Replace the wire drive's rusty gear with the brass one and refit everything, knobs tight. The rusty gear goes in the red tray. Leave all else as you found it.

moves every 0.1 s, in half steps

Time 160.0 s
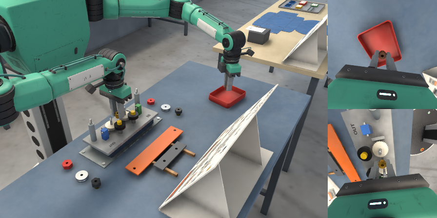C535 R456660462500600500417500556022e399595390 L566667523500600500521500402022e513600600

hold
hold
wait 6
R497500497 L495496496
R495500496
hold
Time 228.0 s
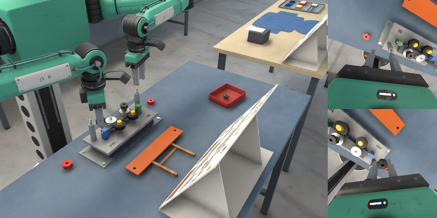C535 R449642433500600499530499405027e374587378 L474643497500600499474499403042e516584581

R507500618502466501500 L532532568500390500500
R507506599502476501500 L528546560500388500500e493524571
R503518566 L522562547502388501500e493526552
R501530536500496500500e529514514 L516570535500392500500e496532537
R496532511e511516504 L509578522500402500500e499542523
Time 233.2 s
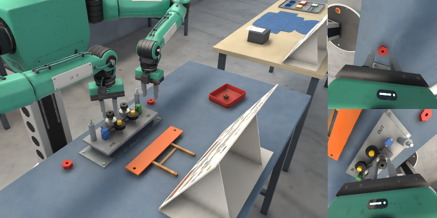C535 R450654455500600500402500482027e391593385 L482671513500600500591500459042e514599599

R497502501503616499500
R497502501501616498500e500508500
R497502501501616498500
R497502501501616498500e500504500
R497502501501616498500
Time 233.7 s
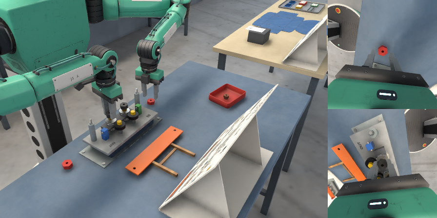C535 R450654455499600500435500576027e391595385 L482672513500600500591500459042e514599599

R497502501501616498500
R497502501501616498500e500502500
R497502501501616498500
R497502501501616498500
R497502501501616498500
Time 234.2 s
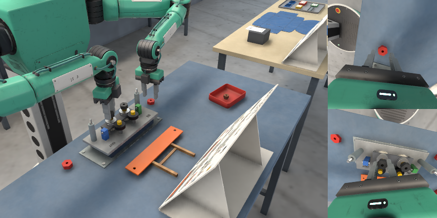C535 R450654455499600500533500594027e390596385 L482671513500600500591500459042e514599599

R497502501501614498500e498506499
R497502501501614498500
R497502501501616498500
R497502501501616498500e500504500
R497502501501616498500
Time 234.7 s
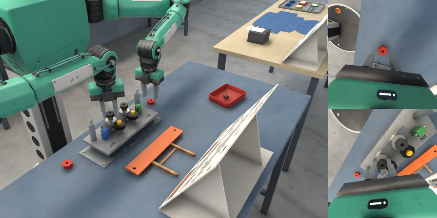C535 R450654455500600500598500518027e390597385 L482672513500600500591500459042e514599599

R497502501501606498515
R497502501501568498508
hold
hold
R498498499500500500500
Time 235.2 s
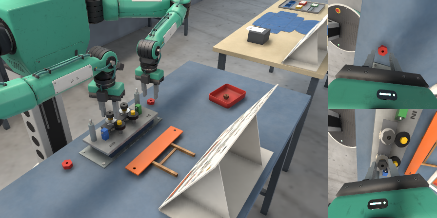C535 R450654455500600500598500478035e390598385 L482671513500600500591500459042e514599599

hold
hold
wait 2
R497498501500456500500
R497498501500412500500e500496500
R497498501500392500500
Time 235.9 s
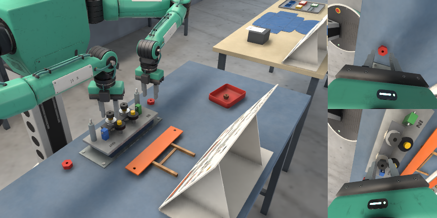C535 R450654455500600500600500508035e390597385 L482671513500600500591500459042e514599599

R498500499498392499500
R498500499498392499500e502494501
R497498501500392500500
R497496501499392502500
R497498501499392502500
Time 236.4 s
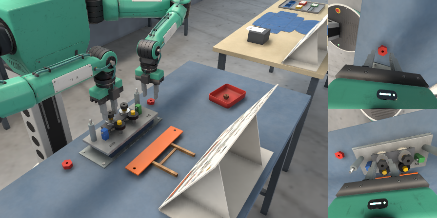C535 R450654455500600500548500588035e390596385 L482671513500600500591500459042e514599599

R498498499500392500500e503494503
R498498499500392500500
R498498499500390500500
R497500501498390499500
R497498501498392499500e502494501
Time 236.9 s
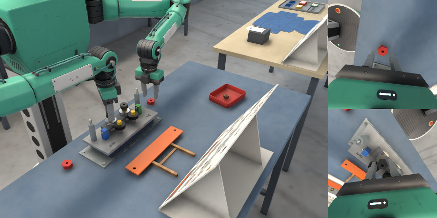C535 R451654455500600500453500588035e390596385 L482671513500600500591500459042e514599599

R497498501500392500500
R498498499500392500500
R498500499498392499500
R498498499498392499500e502492501
R497498501497390501500
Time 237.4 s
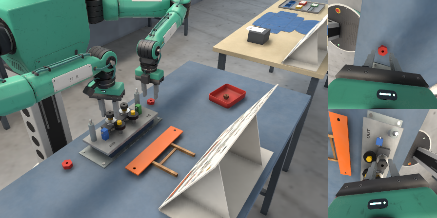C535 R451654455500600500400500509035e390594385 L482671513500600500591500459042e514599599

R497498501499392502500
R497500501500392500500
R498498499500392500500
R498498499500390500500e502494501
R497498501500392500500
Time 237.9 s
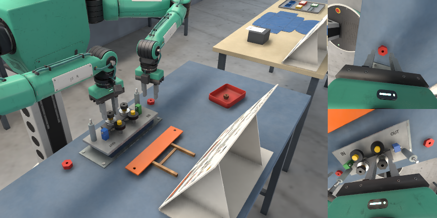C535 R451654455500600500438500421035e390594385 L482671513500600500591500459042e514599599

R497498501498392499500
R497498501498392499500
R497498501500398500500
R498498499500436500500
R498498499500476500500
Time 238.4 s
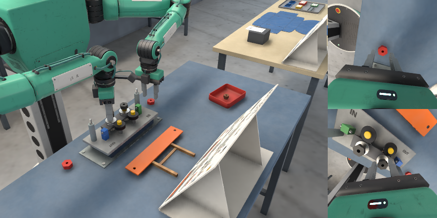C535 R451654455500600500520500402035e390594385 L482671513500600500591500459042e514599599

R498498499500496500500
R497500501500500500480
hold
hold
hold
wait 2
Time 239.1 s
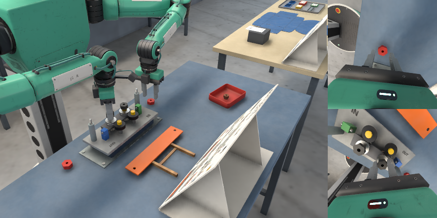C535 R451654455500600500521500402028e390594385 L482671513500600500591500459042e514599599

R497498501500546500500e501498498
R497498501500590500500
R497498501501610498500e500500500
R497498501501610498500
R497498501501612498500
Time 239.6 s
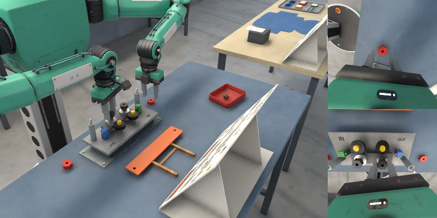C535 R451654455500600500452500412028e391593385 L482671513500600500591500459042e514599599

R497498501501612498500e501500498
R497498501501612498500
R497498501501612498500
R497498501501612498500
R497498501501612498500e500502500
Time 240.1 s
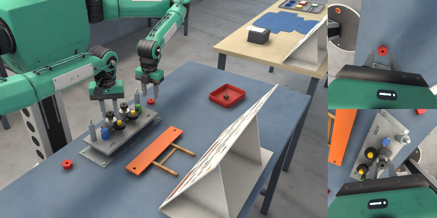C535 R450654455499600500400499496028e391595385 L482671513500600500591500459042e514599599

R499498502501612496500
R499498502501610496500
R499500502501610498500e497504497
R499500502501612498500
R499498502501612498500
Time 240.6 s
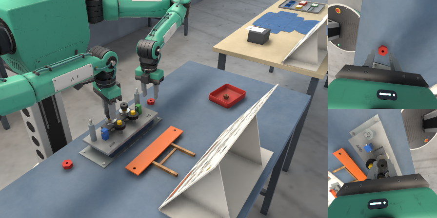C535 R450654455499600500443499583028e391595385 L482671513500600500591500459042e514599599

R499498502501612498500
R499498502499612497500e502500501
R499498502499612497500
R499498502499612497500
R499498502501612498500
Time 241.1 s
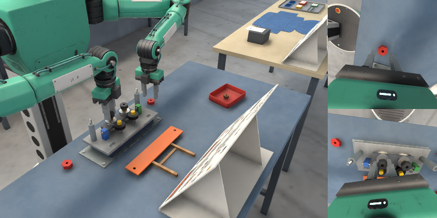C535 R450654455499600500541500591028e390596385 L482671513500600500591500459042e514599599

R497498501501612498500e501504503
R498498499499612497500
R498500499501612498500
R498500499501612498500e498506499
R498500499501612498500
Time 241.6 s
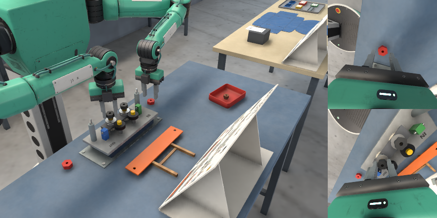C535 R450654455499600500599500513028e390597385 L482671513500600500591500459042e514599599

R497500501501604498514
R497498501501566498507
R498498499501526498500
R498498499
hold
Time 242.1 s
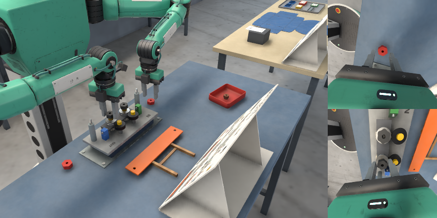C535 R450654455500600500593500464035e390598385 L482671513500600500591500459042e514599599

hold
R497498501498454499500e502494501
R497498501498408499500
R497498501500388500500
R498500499499388502500e502496501
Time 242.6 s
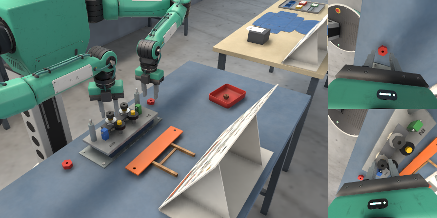C535 R450654455500600500597500525035e390598385 L482671513500600500591500459042e514599599

R498500499499390502500
R497498501500390500500
R497498501500388500500e502492501
R498498499498388499500
R500498500498388499500
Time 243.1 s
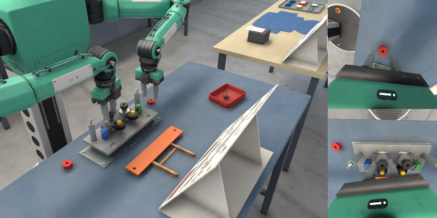C535 R451654455500600500530500596035e390596385 L482671513500600500591500459042e514599599

R497496501500388500500
R497498501499388502500
R498498499498390499500e500496500
R498498499500388500500
R497500501500388500500
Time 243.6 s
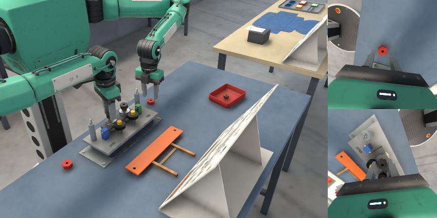C535 R451654455500600501434500575035e390595385 L482671513500600500591500459042e514599599

R497500501497388501500e504498501
R498498499498390499500
R498498499500388500500
R497498501500388500500e502492501
R497498501498388499500
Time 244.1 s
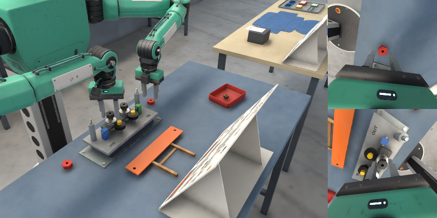C535 R451654455500600500401500483035e390594385 L482672513500600500591500459042e514599599

R497498501498388499500
R497498501499388502500
R498498499499390502500
R498498499500390500500e500496500
R498498499500388500500
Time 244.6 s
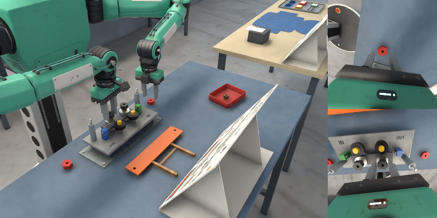C535 R451654455500600500462500407035e391594385 L482671513500600500591500459042e514599599

R497498501500388500500
R497500501500396500500
R497500501500434500500
hold
R498498499500496500500
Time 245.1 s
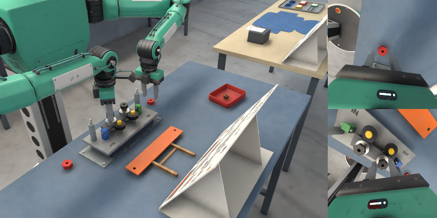C535 R451654455500600500521500402035e391594385 L482671513500600500591500459042e514599599

R498498499501500498481
hold
hold
hold
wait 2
R497498501500546500500e503496499
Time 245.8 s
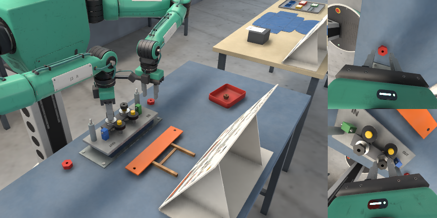C535 R451654455500600500518500402028e390594385 L482671513500600500591500459042e514599599

R497498501500590500500
R497498501500610500500
R497498501500610500500e501500498
R497498501501612498500
R497498501501612498500
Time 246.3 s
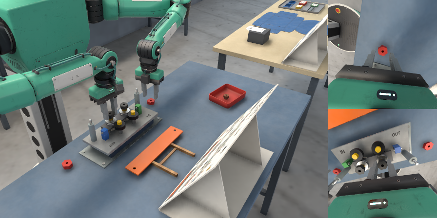C535 R451654455500600500427500431028e390593385 L482671513500600500591500459042e514599599

R497498501501612498500e500506500
R497498503501612498500
R497498503501612498500e502500501
R497498503501612498500
R499498504501610498500
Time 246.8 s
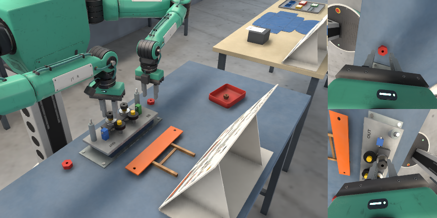C535 R450654455499600500403499526028e391594385 L482671513500600500591500459042e514599599

R499498502501610498500
R499498502501612496500e498502499
R499498502501612496500
R499498502501612498500
R499498502501612498500
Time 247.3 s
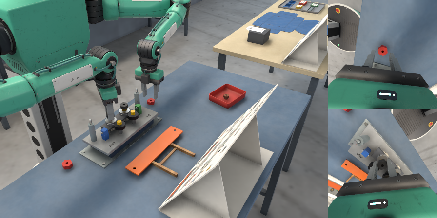C535 R450654455499600500471500596028e390595385 L482671513500600500591500459042e514599599

R499498502499612497500e502500501
R499498502499612497500
R499498502501612498500
R500498500501612498500
R500498500499612497500e500504500
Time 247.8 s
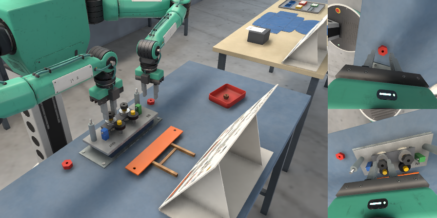C535 R450654455499600500566500575028e390597385 L482671513500600500591500459042e514599599

R500498500499612497500
R500498500501612498500e500498500
R498498499501612498500
R498498499501612498500
R498498499501604498515
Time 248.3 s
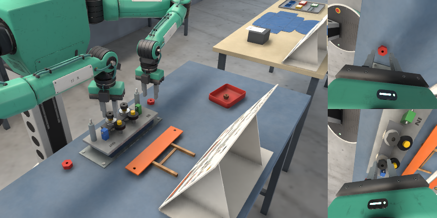C535 R451655455499600500599501483028e390597385 L482671513500600500591500459042e514599599

R498498499499566497507
hold
R497500501500504500500
hold
hold
hold
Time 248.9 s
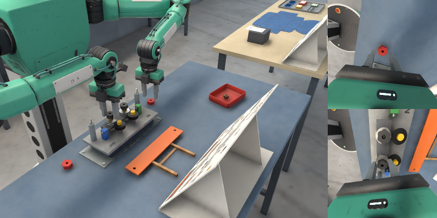C535 R451655455500600500593500464035e390598385 L482671513500600500591500459042e514599599

R497498501500454500500e500496500
R497498501500408500500
R497498501500390500500
R498500499500390500500e500496500
R498498499500388500500
